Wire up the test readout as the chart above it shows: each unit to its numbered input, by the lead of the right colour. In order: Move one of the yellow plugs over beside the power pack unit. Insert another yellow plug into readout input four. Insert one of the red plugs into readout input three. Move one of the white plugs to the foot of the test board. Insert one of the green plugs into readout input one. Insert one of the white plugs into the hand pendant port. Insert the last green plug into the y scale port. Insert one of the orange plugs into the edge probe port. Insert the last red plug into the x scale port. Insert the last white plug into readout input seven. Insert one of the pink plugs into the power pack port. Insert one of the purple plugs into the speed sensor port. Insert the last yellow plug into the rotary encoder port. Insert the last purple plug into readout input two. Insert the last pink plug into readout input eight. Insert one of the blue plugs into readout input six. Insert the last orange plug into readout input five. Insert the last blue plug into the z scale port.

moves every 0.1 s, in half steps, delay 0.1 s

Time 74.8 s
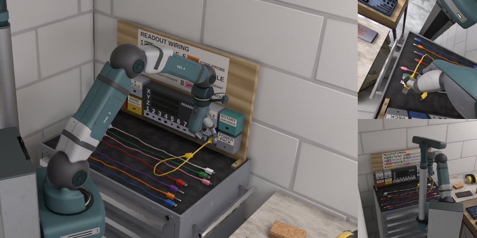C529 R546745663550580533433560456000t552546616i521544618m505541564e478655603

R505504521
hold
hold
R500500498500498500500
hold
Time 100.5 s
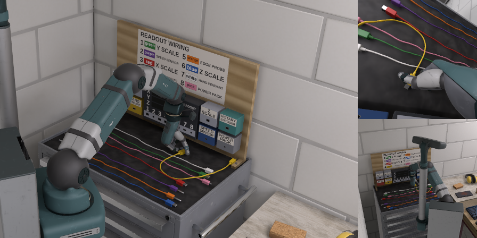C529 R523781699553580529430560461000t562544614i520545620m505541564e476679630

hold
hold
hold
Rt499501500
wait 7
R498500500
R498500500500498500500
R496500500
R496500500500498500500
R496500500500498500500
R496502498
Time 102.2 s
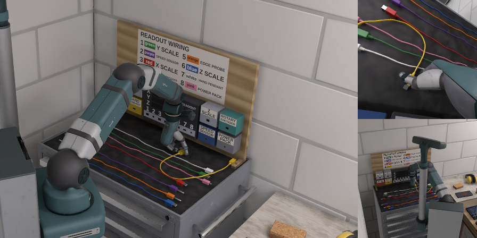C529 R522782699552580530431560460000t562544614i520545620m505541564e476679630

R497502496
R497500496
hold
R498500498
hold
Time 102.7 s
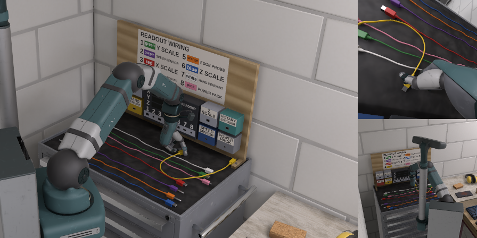C529 R521782698552580530431560460000t562544614i520545620m505541564e475678630

hold
R500498500
hold
Rt493501502
hold
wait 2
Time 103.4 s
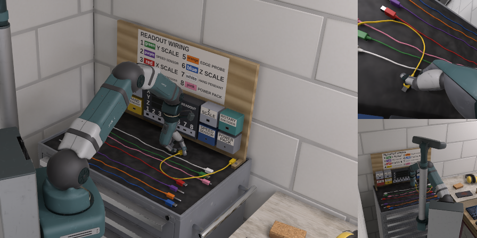C529 R521782698552580530431560460000t555545616i520545620m505541564e475678630

hold
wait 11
Rt494500502
hold
hold
Rt500501499
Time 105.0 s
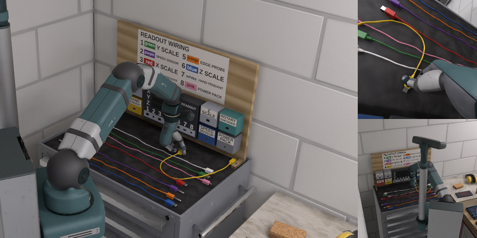C529 R521782698552580530431560460000t551545618i520545620m505541564e475678630

Rt500498500
Rt501495500
Rt501494500
Rt501497500
Rt499504499
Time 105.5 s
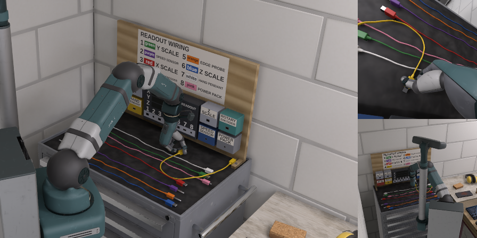C529 R521782698552580530431560460000t552540617i520545620m505541564e475678630

Rt496505501
Rt497505501
Rt497505500
Rt499509497
Rt499506498
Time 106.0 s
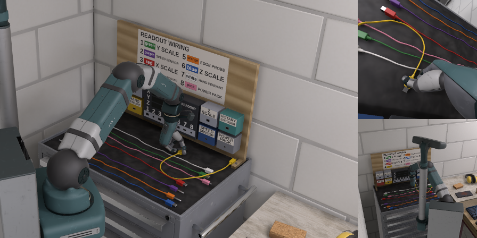C529 R521782698552580530431560460000t550546618i520546620m505541564e475678629

Rt500503498
Rt500500499i500499499
Rt500498499i500498499
Rt500498499
hold
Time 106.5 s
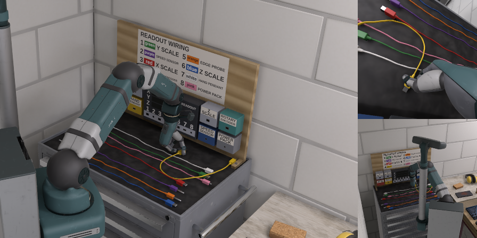C529 R521782698552580530431560460000t552546616i521544619m505541564e475678630

hold
Rt500504500i500502501
Rt500509499i500503502
Rt499512498i499504502
Rt498511496
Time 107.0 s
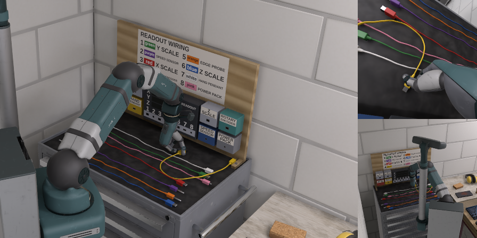C529 R521782698552580530431560460000t552551615i520547621m505541564e475678629

Rt499504498i500501499m500497504
Rt501491502i501498498
Rt501488503i501496498m500497505
Rt501488502i500494497
Rt502488501i500495498
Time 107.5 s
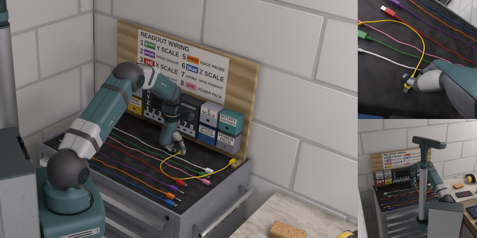C529 R521782698552580530431560460000t553543616i521543618m505537570e475678630

Rt501494501i500497500
Rt499503501i500502502
Rt496507501i500503502
Rt495507501i500503501
Rt496503501
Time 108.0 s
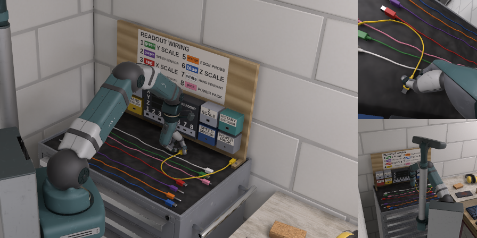C529 R521782698552580530431560460000t551544617i521544619m505537570e475678629

Rt499506498i500502501
Rt500504498i499503500
Rt500502499i499504501
Rt500500499
Rt500497500i500501501
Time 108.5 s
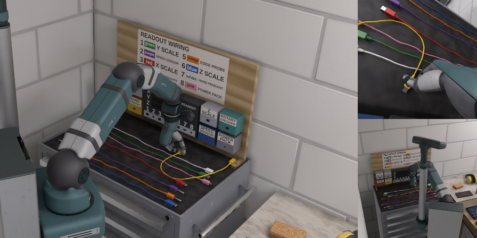C529 R521782698552580530431560460000t551547616i520548620m505537570e475678630

Rt501496500i501498500
Rt500500499i501496499
Rt499502501
Rt498504500i500498499
Rt499508497
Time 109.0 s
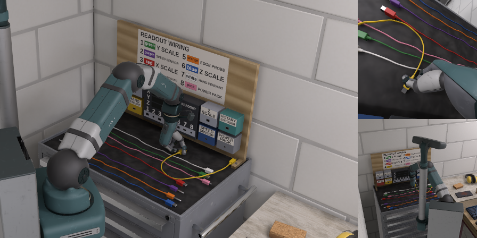C529 R521782698552580530431560460000t551546616i521544619m505537570e475678630

Rt499508497
Ri499501500
Rt499503499
Rt500498500i499501500
Rt501493502
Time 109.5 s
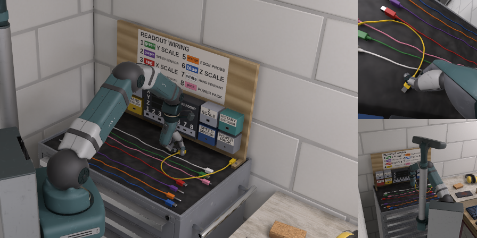C529 R521782698552580530431560460000t552551614i520546620m505537570e475678630

hold
Rt498498503i501499500
Rt497500502
Rt496501502
Rt500503499
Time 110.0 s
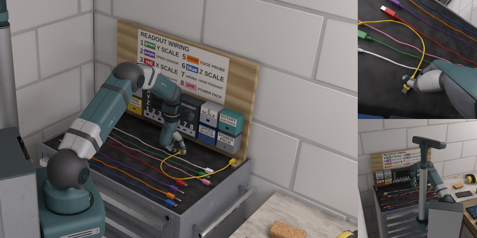C529 R521782698552580530431560460000t550546617i520545620m505537570e475678630

Rt500501499
Rt508483503m500502495
Rt509471503i500499499
Rt512473501m500503495
Rt509497497
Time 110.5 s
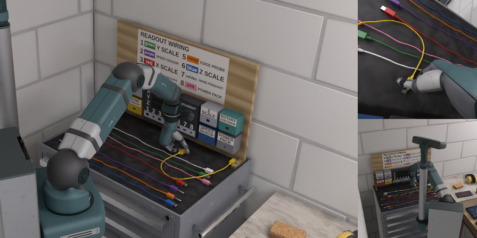C529 R521782698552580530431560460007t562520619i520544619m505540564e475678630

Rt505512496
Rt502516497i500501501
Rt499511498
hold
hold
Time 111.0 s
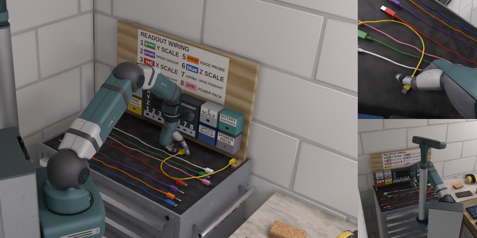C529 R521782698552580530431560460000t564538615i521545620m505540564e475678630

Rt499502500
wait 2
R500496500
R500492500
R500488500
R500488498
R500490498
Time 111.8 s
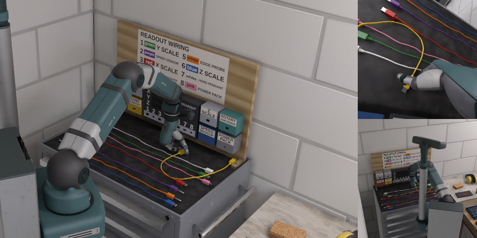C529 R521780698552580530431560460000t564539615i521545620m505540564e475677629

R500490500
hold
hold
hold
Rt484506503
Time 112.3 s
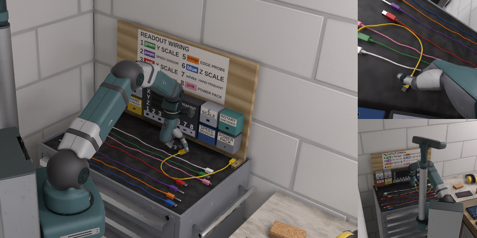C529 R521778698552580530431560460000t563539615i521545620m505540564e475676629

hold
hold
Rt496502501
Rt499501500
hold
hold
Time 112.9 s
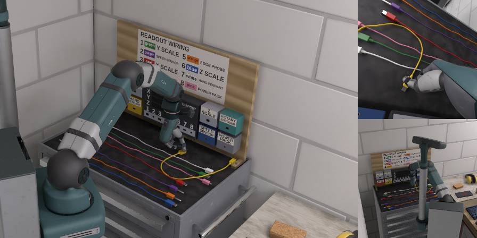C529 R521778698552580530431560460000t548545618i521545620m505540564e475676629

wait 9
R502502500
R504502500
R504502502
hold
R502502500
R502502500
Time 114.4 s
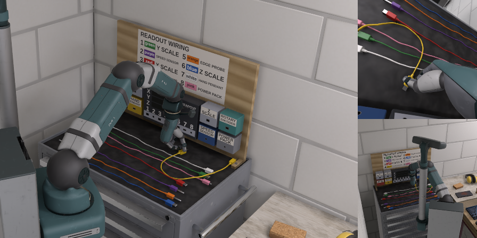C529 R522779698552580530431560460000t548545618i521545620m505540564e475677629

R502504500
R500506500
hold
R500504500
R500506500t501500501
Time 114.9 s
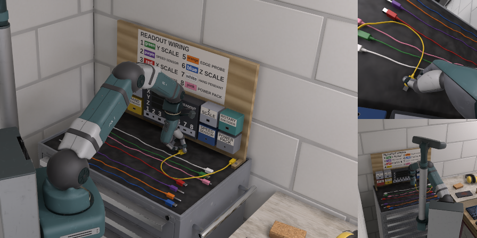C529 R522780698552580530431560460000t548545618i520545620m505540564e476678629

R500506500
R500506500t500501500
R502506498t500503498i500502500
R502506498i500503501
Rt500503498
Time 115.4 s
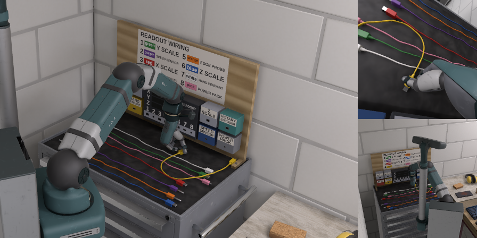C529 R522781698552580530431560460000t550545618i520545619m505540564e476678630

R500502500t500503497
hold
hold
Rt498497503i500497499
Rt501499502i500495498
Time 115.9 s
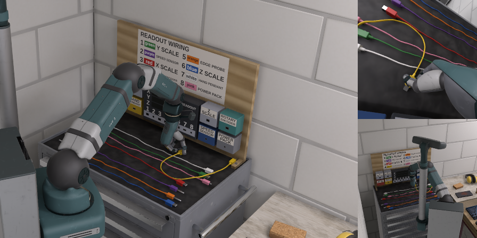C529 R522782698552580530431560460000t550547616i520547620m505540564e476679630

R500500500t501501501i500494498
Rt500504499
Rt499504498i500499500
Rt500499499i500503501
hold
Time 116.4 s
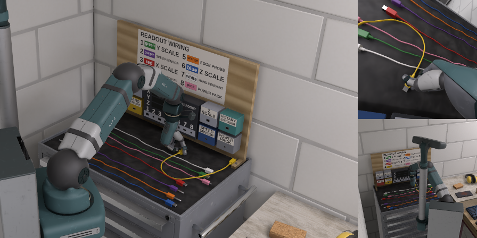C529 R522782698552580530431560460000t552547616i520542619m505540564e476679630

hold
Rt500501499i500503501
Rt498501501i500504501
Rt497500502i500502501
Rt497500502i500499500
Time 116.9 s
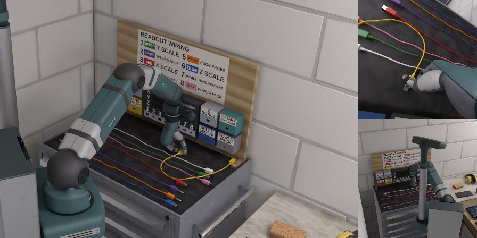C529 R522782698552580530431560460000t551546616i520547620m505540564e476679630

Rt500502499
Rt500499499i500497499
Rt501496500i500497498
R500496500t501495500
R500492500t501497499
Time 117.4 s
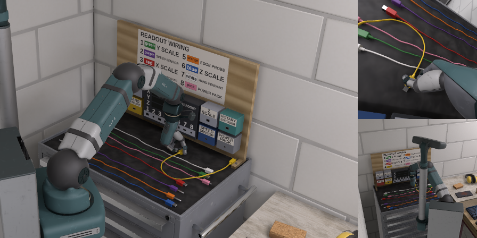C529 R522782698552580530431560460000t552544616i521544619m505540564e476678630

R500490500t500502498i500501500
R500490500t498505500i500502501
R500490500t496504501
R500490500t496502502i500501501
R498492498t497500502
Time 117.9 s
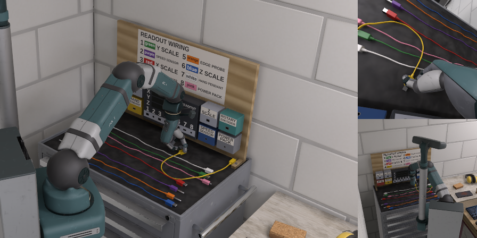C529 R522779698552580530431560460000t550546616i520545619m505540564e475677629

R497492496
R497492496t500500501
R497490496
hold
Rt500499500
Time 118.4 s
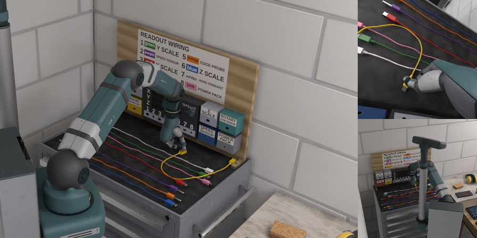C529 R521777697552580530431560460000t548546618i520545619m505540564e475675628

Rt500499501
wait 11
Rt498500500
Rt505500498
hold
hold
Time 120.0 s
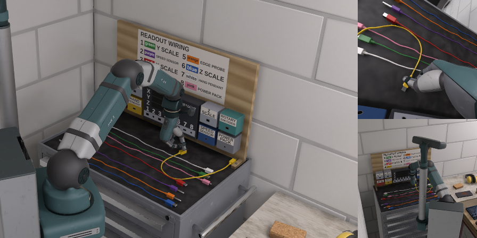C529 R521777697552580530431560460000t551545618i520545619m505540564e475675628

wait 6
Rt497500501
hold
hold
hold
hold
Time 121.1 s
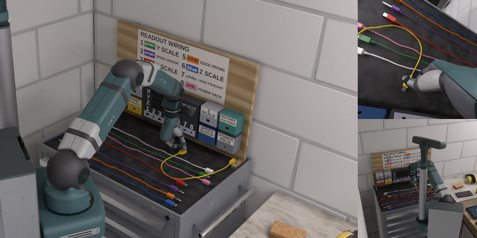C529 R521777697552580530431560460000t550545618i520545619m505540564e475675628

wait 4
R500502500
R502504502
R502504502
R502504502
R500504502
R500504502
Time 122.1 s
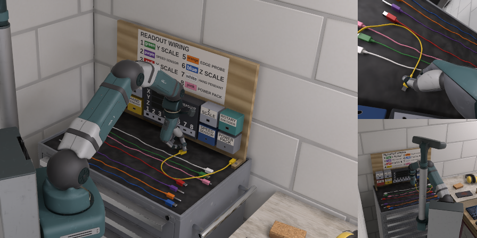C529 R522778698552580530431560460000t550545618i520545619m505540564e475676629

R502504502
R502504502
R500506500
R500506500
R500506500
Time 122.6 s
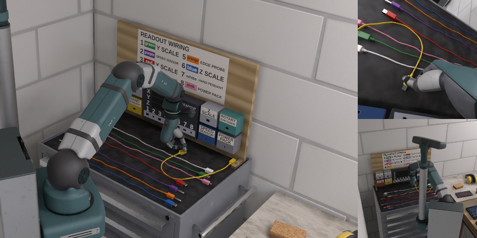C529 R522779698552580530431560460000t550545618i520545619m505540564e475677629

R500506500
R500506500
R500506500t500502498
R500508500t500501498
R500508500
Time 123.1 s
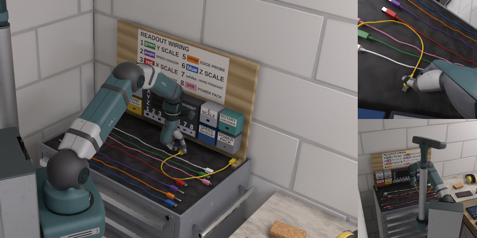C529 R522781698552580530431560460000t551546617i520545619m505540564e476678630

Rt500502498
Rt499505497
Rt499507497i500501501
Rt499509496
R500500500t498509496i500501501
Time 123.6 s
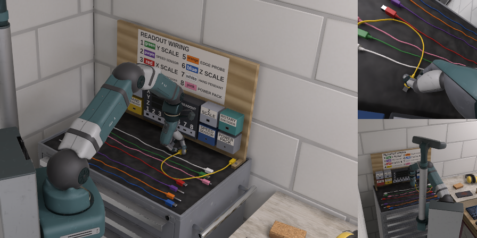C529 R522782698552580530431560460000t551551613i520546620m505540564e476678630

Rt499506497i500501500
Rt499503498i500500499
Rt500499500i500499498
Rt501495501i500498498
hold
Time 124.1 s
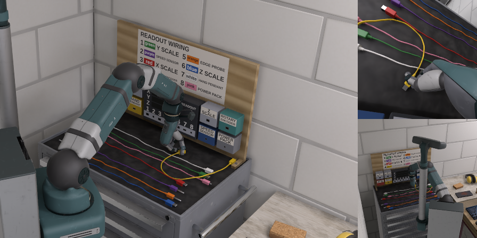C529 R522782698552580530431560460000t552553611i520545619m505540564e476679630

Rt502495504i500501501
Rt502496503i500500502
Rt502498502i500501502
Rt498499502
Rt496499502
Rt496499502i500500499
